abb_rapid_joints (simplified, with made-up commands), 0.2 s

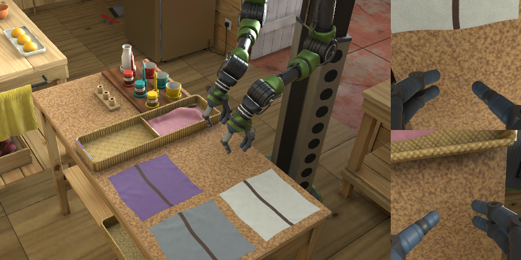R joints -55 10 75 -30 -56 -128, 405 159 94, 0 2 -100, -97 -24 -1, 41, tips 0 -30 146, 12 28 147, -12 28 147. L joints 25 -16 104 19 -51 152, 399 341 103, 1 -1 -100, 100 7 1, 41, tips 0 30 146, 12 -28 147, -12 -28 147. Torso joints 806. Base. Camera 1007 1490 1183, -28 -74 -61, -94 34 3
T_ROB_R: MoveAbsJ [-54.6,10.0,75.0,-29.9,-55.5,-128.4], v10, fine, tool0;
T_ROB_R: g_MoveTo 40.8;
T_ROB_R: Set_thumb [0.0,-29.5,145.5];
T_ROB_R: Set_index [11.5,28.3,146.6];
T_ROB_R: Set_middle [-11.5,28.4,146.7];
T_ROB_L: MoveAbsJ [25.4,-16.2,104.1,18.5,-51.0,151.7], v10, fine, tool0;
T_ROB_L: g_MoveTo 40.9;
T_ROB_L: Set_thumb [0.0,29.6,145.6];
T_ROB_L: Set_index [11.5,-28.4,146.6];
T_ROB_L: Set_middle [-11.5,-28.4,146.8];
Set_torso [805.6];
Set_base [0.0,0.0,0.0];

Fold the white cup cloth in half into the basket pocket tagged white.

T_ROB_R: MoveAbsJ [-56.5,14.8,66.5,-31.6,-53.2,-125.6], v200, fine, tool0;
T_ROB_R: g_MoveTo 41.8;
T_ROB_R: Set_thumb [0.0,-30.0,145.5];
T_ROB_R: Set_index [11.5,29.1,146.6];
T_ROB_R: Set_middle [-11.5,28.6,146.7];
T_ROB_L: MoveAbsJ [31.7,-18.4,102.9,16.6,-47.1,154.0], v200, fine, tool0;
T_ROB_L: g_MoveTo 42.0;
T_ROB_L: Set_thumb [0.0,30.2,145.5];
T_ROB_L: Set_index [11.5,-29.1,146.6];
T_ROB_L: Set_middle [-11.5,-29.0,146.8];
